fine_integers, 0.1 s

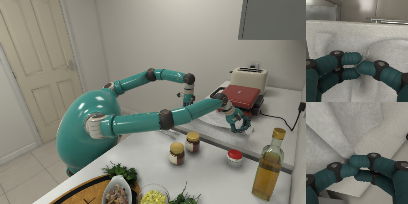R 838 -249 58, 63 -7 -78, 77 20 60, 0, tips 0 -6 129, 12 -1 129, -12 3 131. L 602 0 49, 0 0 -100, 71 71 0, 0, tips 0 8 129, 12 -3 130, -12 -3 130. Camera 304 -970 614, 6 90 -43, 99 -10 -7
83832,-24945,5781,16203,19379,4935,0,0,-642,12921,1152,-117,12900,-1151,284,13058,60209,17,4911,-12014,-29026,15,0,0,848,12880,1151,-263,13032,-1152,-261,13047

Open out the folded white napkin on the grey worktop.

83832,-24950,5784,16204,19380,4935,0,0,31,12497,1152,-388,12703,-1151,-391,12676,60207,13,4912,-12013,-29026,16,0,0,163,12460,1151,310,12701,-1152,253,12757
